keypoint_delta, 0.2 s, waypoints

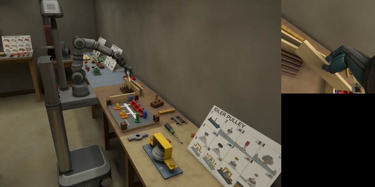R -98 569 1601, 0 100 0, 99 0 15, 7, tips 13 29 104, 17 47 106, 4 48 105. Base. Camera 765, 1 42 91, 100 -2 0

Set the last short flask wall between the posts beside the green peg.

R516494433506500503493500493t502519493i500486495m500495498 B500501500
